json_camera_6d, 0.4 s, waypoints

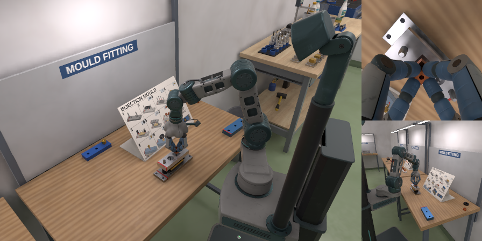R -21 127 1275, 0 81 59, -66 44 -61, 13, tips 0 -16 156, 15 0 156, 0 16 156, -16 0 156. Base. Camera 1819, -1 -81 -59
{"arm": {"position": [-0.021, 0.127, 1.275], "rotation": [0.753, 0.384, -0.534, -0.658, 0.444, -0.608], "gripper": 0.013, "thumb": [0.000, -0.016, 0.156], "index": [0.015, 0.000, 0.156], "middle": [0.000, 0.016, 0.156], "ring": [-0.016, 0.000, 0.156]}, "base": [0.000, 0.000, 0.000]}

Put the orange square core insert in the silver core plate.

{"arm": {"position": [-0.021, 0.129, 1.274], "rotation": [0.753, 0.384, -0.534, -0.658, 0.444, -0.608], "gripper": 0.000, "thumb": [0.000, -0.006, 0.151], "index": [-0.001, 0.002, 0.147], "middle": [0.000, 0.002, 0.148], "ring": [0.000, 0.002, 0.148]}, "base": [0.000, 0.000, 0.000]}
